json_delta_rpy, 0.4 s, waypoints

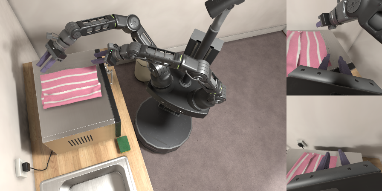R 481 -717 356, 75 -36 -56, -43 -90 0, 34. L 292 -510 357, 20 -80 -57, -97 -25 1, 34. Camera 847 -49 1322, -44 -12 -89, -44 89 10

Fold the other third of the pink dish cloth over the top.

{"right": {"position": {"x": -1.8, "y": -1.7, "z": -3.1}, "rotation": {"roll": -0.1, "pitch": 0.2, "yaw": -0.3}}, "left": {"position": {"x": -1.2, "y": -1.0, "z": -3.1}, "rotation": {"roll": -0.4, "pitch": -0.4, "yaw": -0.3}}}
